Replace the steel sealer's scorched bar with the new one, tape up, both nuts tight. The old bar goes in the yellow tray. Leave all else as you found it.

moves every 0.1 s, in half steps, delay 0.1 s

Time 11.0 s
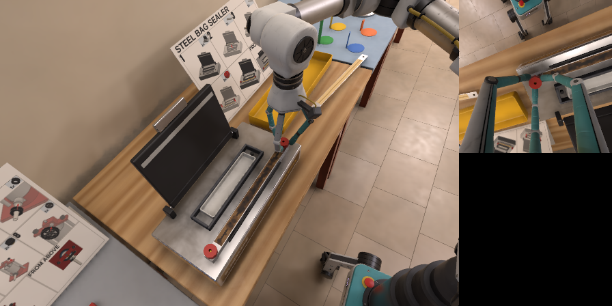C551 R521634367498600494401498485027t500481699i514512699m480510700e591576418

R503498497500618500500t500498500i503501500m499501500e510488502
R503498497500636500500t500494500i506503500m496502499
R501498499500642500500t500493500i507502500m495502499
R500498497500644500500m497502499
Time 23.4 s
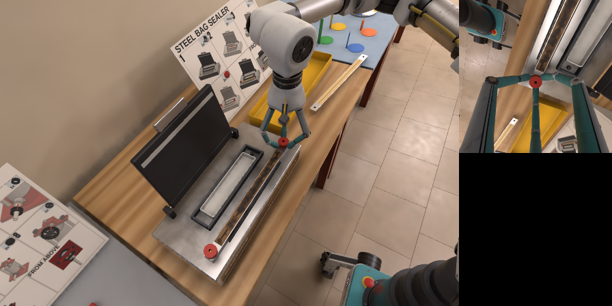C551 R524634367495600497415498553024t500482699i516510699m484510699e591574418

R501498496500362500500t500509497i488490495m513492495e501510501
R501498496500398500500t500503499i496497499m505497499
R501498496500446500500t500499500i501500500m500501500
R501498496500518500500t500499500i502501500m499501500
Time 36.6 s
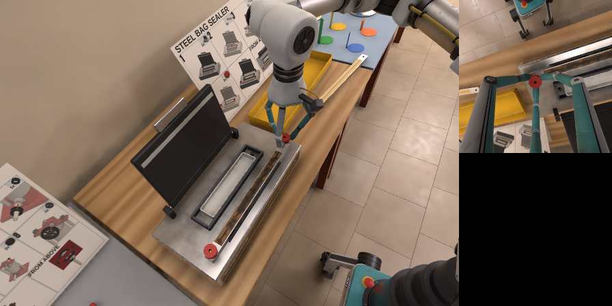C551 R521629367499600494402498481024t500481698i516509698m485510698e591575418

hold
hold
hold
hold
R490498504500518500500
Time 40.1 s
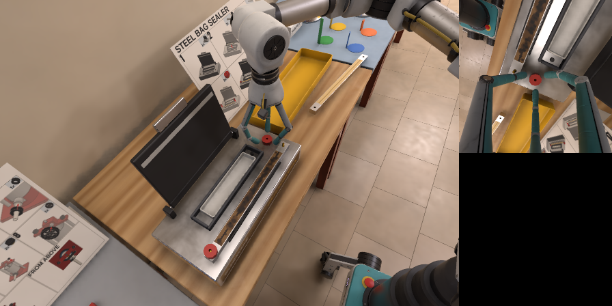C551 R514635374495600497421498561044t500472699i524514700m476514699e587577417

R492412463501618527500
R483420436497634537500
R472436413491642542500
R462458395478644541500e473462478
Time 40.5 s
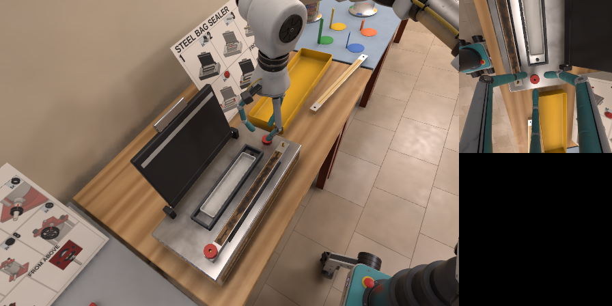C551 R513623366481598504472491596044t500472699i524514700m476514699e588569416

R455476385468642539500e459462470
R452488382458640535500e447474465
R452496382453640529500e438482462
R450498382446638522500e431484455
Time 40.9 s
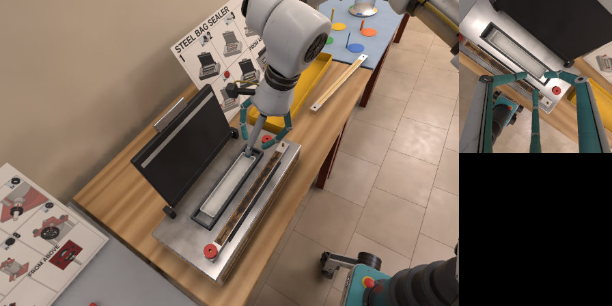C551 R506619346466594509547508588044t500472699i524514700m476514699e582562411

R451500383442638515500
R448498383440636508500
R448496383439636500500
R445498383441638493500
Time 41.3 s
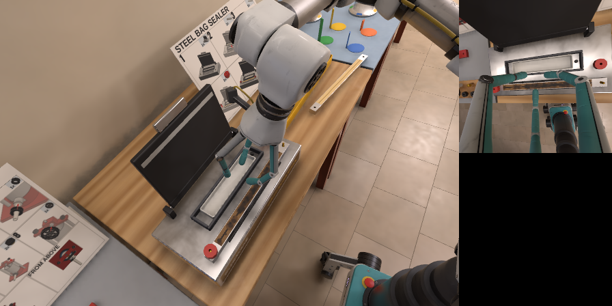C551 R495619326465594507591532527044t500472699i524514700m476514699e570559402

R445498383445638486500
R444500382449640479500e408490397
R442500383455640474500
R445506389464642468500
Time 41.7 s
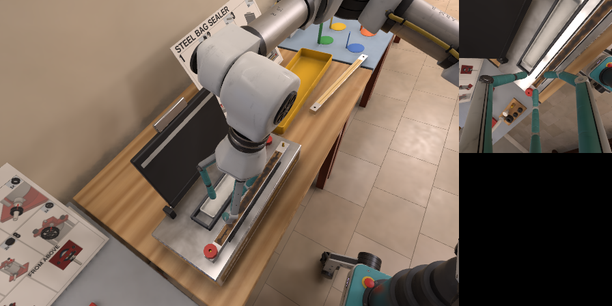C551 R483618308476597501584521450044t500472699i524514700m476514699e555558389

R451514400474644464500
R457526419484646460500
R466532439492642460500
R477534461496618470500
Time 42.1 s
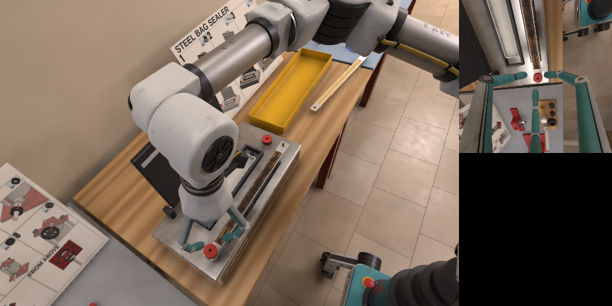C551 R473621296496600498525499403044t500472699i524514700m476514699e542558369

R488528479499586484500
R496518490500550494500
hold
hold
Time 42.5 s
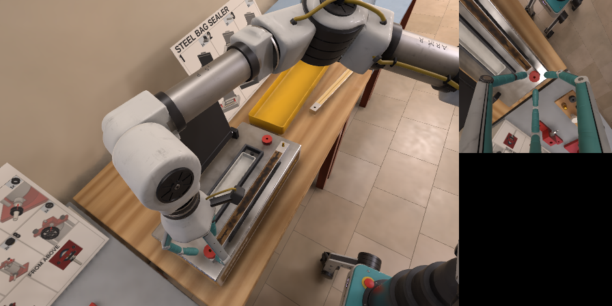C551 R471625294505600497478498402044t500472699i524514700m476514699e536560358

hold
hold
R500510500501506501500
R499522501500512500500
R499536501500516500500
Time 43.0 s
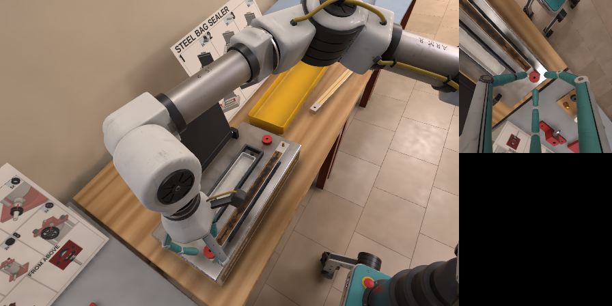C551 R471626295505600497475498403044t500472699i524514700m476514699e536560358

R499540501500518500500
R500538500500518500500
R501528499501518501500
R501516499
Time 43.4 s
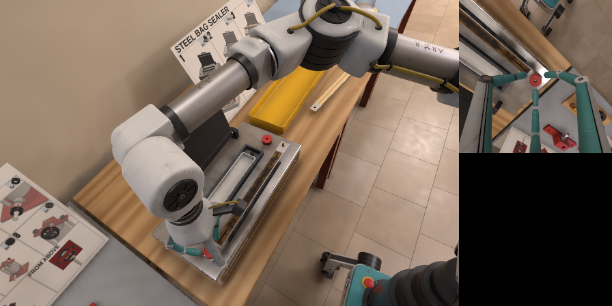C551 R470633296505600496466498406044t500472699i524514700m476514699e536563359

R501506499500508500500
hold
R500500497t500503500i498498500m502499500
Rt500508500i493495500m507496500
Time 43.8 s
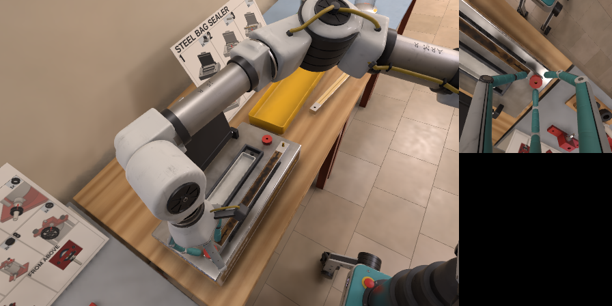C551 R470634296504600496461498408044t500472699i524514700m476514699e536564359

Rt500503500i499499500m501499500
Rt500505498i493496498m507496498
Rt500502500i498499500m502499500
Rt500504500i496498500m503498500
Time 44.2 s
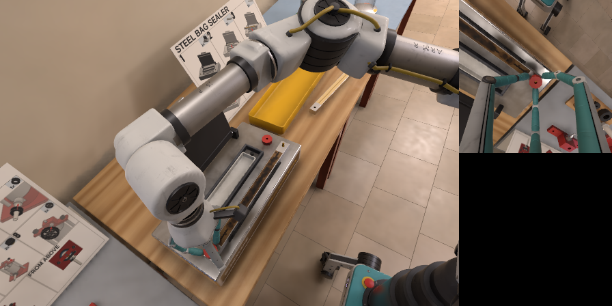C551 R470634296504600496461498408030t500479698i518510699m481511698e535564359

Rt500502501i502501501m498501501
Rt500499500i499500500m501500500
Rt500504499i492496498m507496498
Rt500510496i485492495m514492495
Rt500513496i482490494m517490494
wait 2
R503498497500456500500i483491494
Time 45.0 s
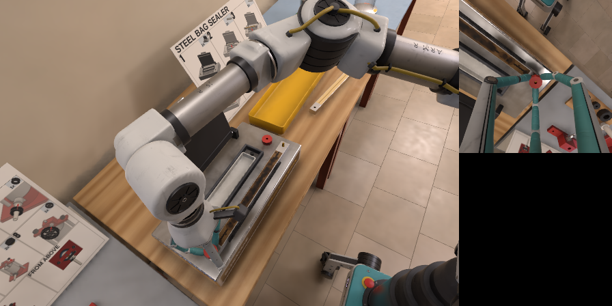C551 R470634296504600496461498408024t500482698i516509699m483509699e535564359

R503498497500412500500
R503498497500376500500
R500498497501362501500i485490494m519493494
R500498497501358501500
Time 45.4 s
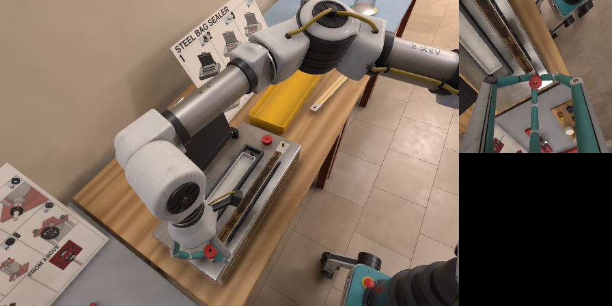C551 R470634294506600498504498400024t500483698i515510699m482508699e535565359

R501498496500356500500
R501498496500354500500m519494494
R501498496500354500500
R501498496500354500500
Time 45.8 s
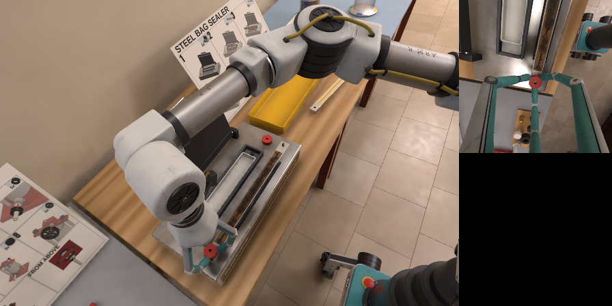C551 R471634291505600502573498432024t500482698i515509699m483508699e535568360

R501498496500354500500
R503498497500354500500
R504498496500354500500
R504498496500354500500m519495494
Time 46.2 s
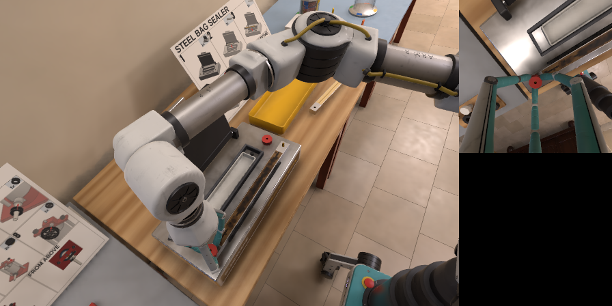C551 R474634290502600505600498504024t500482698i516509699m483508699e534571360

R504498496500354500500
R504498496500356500500
R506498497500356500500
R504498499500356500500
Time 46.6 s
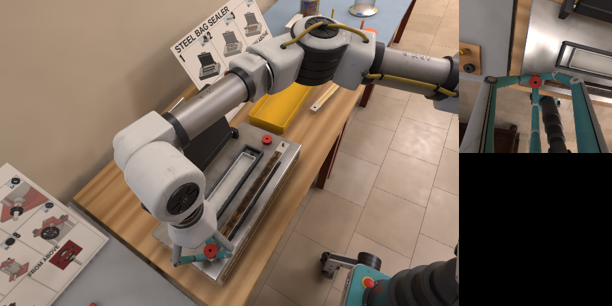C551 R477634291498600505568498573024t500482698i517508699m484509699e534572360

R504498499500354500500
R504498499500354500500i482493494m516494495
R504498499500354500500
R503498500500354500500
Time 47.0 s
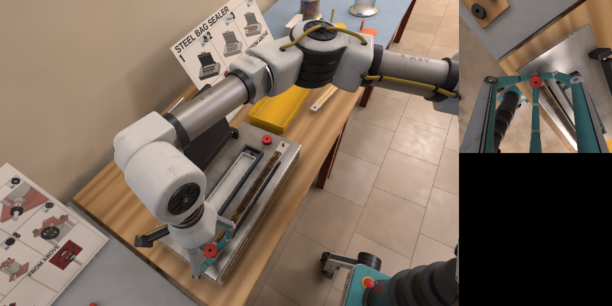C551 R478634294495600502496498600024t500482698i517508699m484510699e534574360

R503498500500354500500
R503498500500354500500
R503498500500356500500
R503498500500356500500
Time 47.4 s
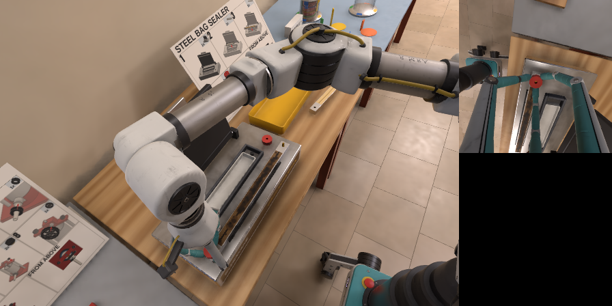C551 R477634297495600497426498568024t500483698i517509699m484510699e533576360

R501498499500356500500i481492493m517493494
R501498499500354500500
R501498499500362500500t500508498i486494496m513494496
R501498499500396500500t500503500i496498499m505498499
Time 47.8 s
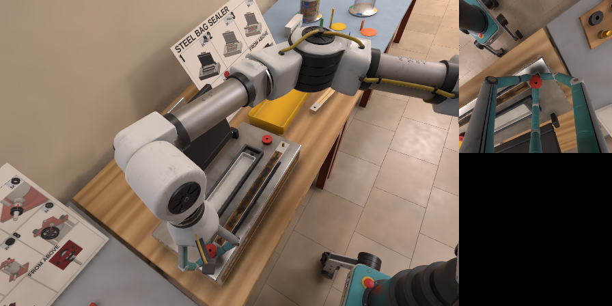C551 R474634298498600494400498496024t500483698i516509699m484510699e533577360

R501496499500446500500t500499500i501500500m500501500
R501496499500516500500t500499500i502500500m499501500
R501498499500578500500t500498500i502500500m499501500
R500498497500618500500t500498500i502501500m499501500
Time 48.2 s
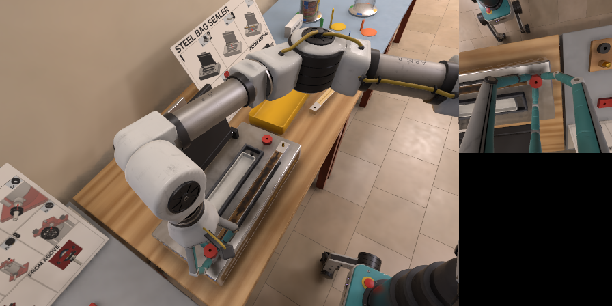C551 R473634298500600494404498471028t500481699i519510700m482511699e533577360

R501498496500638500500t500494500i504503500m496503500
R503498497500642500500t500494500i504503500m495503500
R503498497500644500500
R501498499500646500500t500498501e500484497
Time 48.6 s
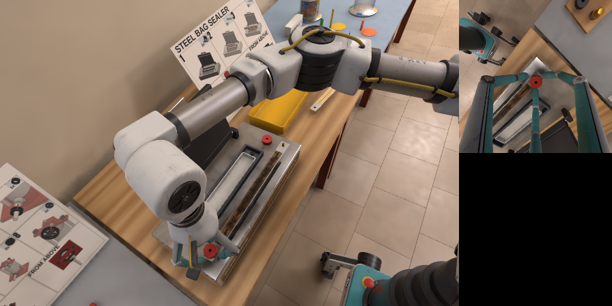C551 R476634298496600496409498541039t500475699i523513700m478513699e533577360

R501498499500646500500t500499501
R500498497500646500500t500499500
R501498499500646500500i500501500
R500500497500646500500
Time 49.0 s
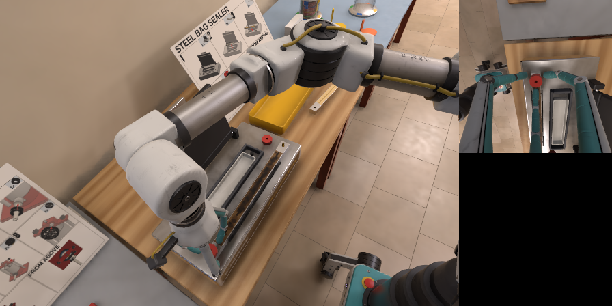C551 R479634295494600500465498594041t500473699i523513700m477514699e534574361

R501498496501644499500
R501498496501644499500
R501498496500644500500
R500498497501646501500
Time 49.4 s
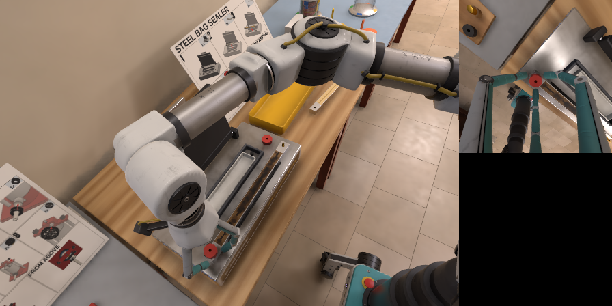C551 R478634292497600504541498591042t500473699i523514700m477514699e534573360

R501498499500646500500
R501498499500646500500
R501500499500646500500
R501500499500646500500
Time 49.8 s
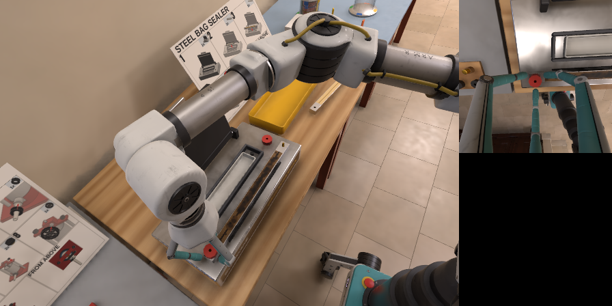C551 R476634290500600505594498535042t500473699i523514700m477514699e534571360

R500498497500644500500
R501498496500644500500
R501498496501644499500
R501498496501646499500
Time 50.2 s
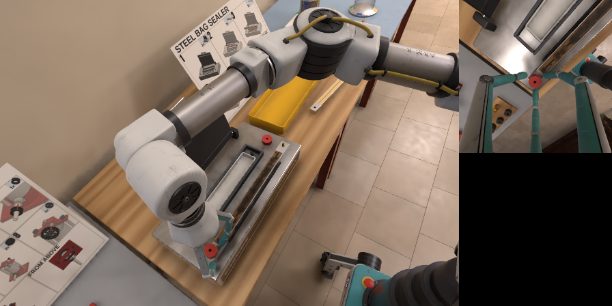C551 R473634290504600504591498458042t500473699i523514700m477514699e535569360

R500498497500646500500
R500498497500646500500
R501498499500646500500t500502500i497498500m502498500
R501498499500646500500t500507500i493495500m507496500
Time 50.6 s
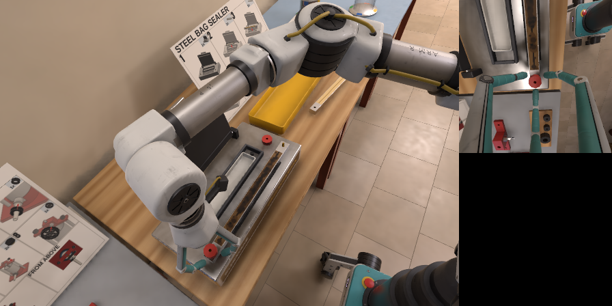C551 R470634292506600500534498406042t500473699i523514700m477514699e535567359

R501500499500638500500t500501500i498499499m502499499
R500498497500602500500t500505499i493496498m507496498
Rt500501500i498499500m502499500
Rt500504501i497498501m502498501
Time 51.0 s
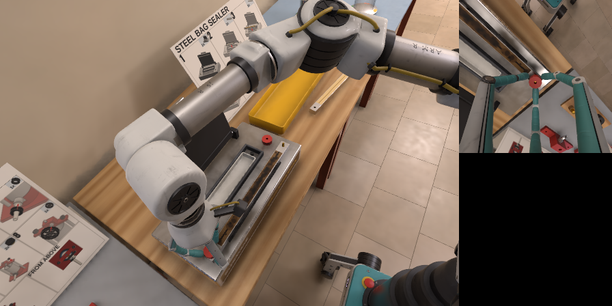C551 R470634295504600496467498406029t500478699i517510698m482511698e535565359

Rt500503501i502501501m497501501
R501500499t500504500
Rt500503498i495497498m506496498
R503500497500476500500t500508497i487493496m514492496
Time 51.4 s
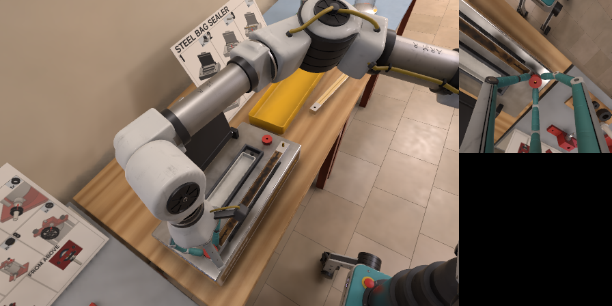C551 R470634296504600496462498408029t500481700i518510700m480512700e535564359

R501498496500436500500t500513495i481489493m519489493
R503498497500394500500i483490494
R501498499500370500500i485490494m518491494
R500498497500360500500
